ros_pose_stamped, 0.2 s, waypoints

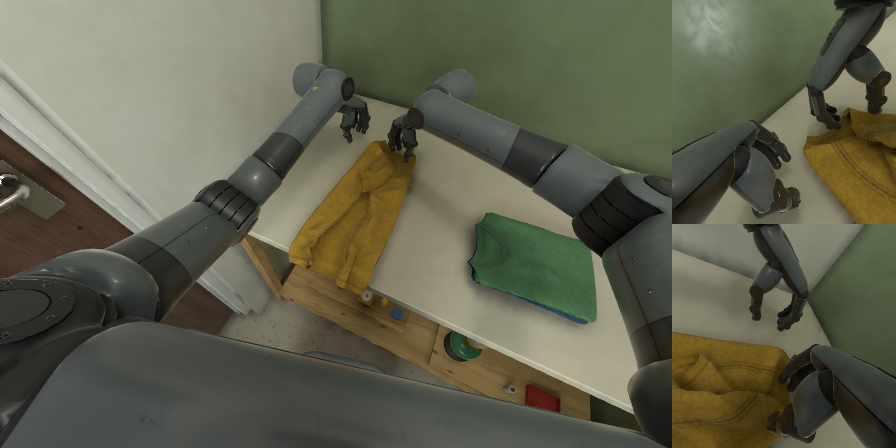R 704 -55 829, -12 -7 -99, 83 53 -14, 41, tips 17 19 124, 26 77 125, 6 75 125, -15 76 121. L 748 82 836, 0 -14 -99, -86 50 -7, 36, tips 17 -21 123, 26 -73 125, 6 -73 125, -15 -73 121. Base. Head 11 57. Camera 118 13 1330, 53 11 -84, 20 -98 0
right_pose: {position: {x: 0.7040, y: -0.0546, z: 0.8285}, orientation: {x: -0.480, y: -0.875, z: 0.060, w: 0.037}}
right_gripper: {position: 0.0410}
right_thumb: {thumb_x: 0.0167, thumb_y: 0.0187, thumb_z: 0.1239}
right_index: {index_x: 0.0263, index_y: 0.0769, index_z: 0.1246}
right_middle: {middle_x: 0.0056, middle_y: 0.0755, middle_z: 0.1252}
right_ring: {ring_x: -0.0152, ring_y: 0.0757, ring_z: 0.1213}
left_pose: {position: {x: 0.7482, y: 0.0823, z: 0.8360}, orientation: {x: 0.497, y: -0.865, z: 0.061, w: 0.034}}
left_gripper: {position: 0.0359}
left_thumb: {thumb_x: 0.0166, thumb_y: -0.0206, thumb_z: 0.1235}
left_index: {index_x: 0.0259, index_y: -0.0728, index_z: 0.1249}
left_middle: {middle_x: 0.0056, middle_y: -0.0732, middle_z: 0.1248}
left_ring: {ring_x: -0.0149, ring_y: -0.0732, ring_z: 0.1212}
base: {forward: 0.0000, left: 0.0000, turn_left: 0.000}
head: {pan: 0.199, tilt: 1.002}

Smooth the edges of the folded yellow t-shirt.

right_pose: {position: {x: 0.7011, y: -0.0550, z: 0.8275}, orientation: {x: -0.467, y: -0.877, z: 0.096, w: 0.054}}
right_gripper: {position: 0.0452}
right_thumb: {thumb_x: 0.0166, thumb_y: 0.0158, thumb_z: 0.1239}
right_index: {index_x: 0.0262, index_y: 0.0781, index_z: 0.1247}
right_middle: {middle_x: 0.0056, middle_y: 0.0782, middle_z: 0.1249}
right_ring: {ring_x: -0.0152, ring_y: 0.0779, ring_z: 0.1210}
left_pose: {position: {x: 0.7484, y: 0.0827, z: 0.8356}, orientation: {x: 0.497, y: -0.865, z: 0.061, w: 0.035}}
left_gripper: {position: 0.0365}
left_thumb: {thumb_x: 0.0167, thumb_y: -0.0206, thumb_z: 0.1243}
left_index: {index_x: 0.0256, index_y: -0.0730, index_z: 0.1249}
left_middle: {middle_x: 0.0056, middle_y: -0.0731, middle_z: 0.1249}
left_ring: {ring_x: -0.0151, ring_y: -0.0730, ring_z: 0.1212}
base: {forward: 0.0000, left: 0.0000, turn_left: 0.001}
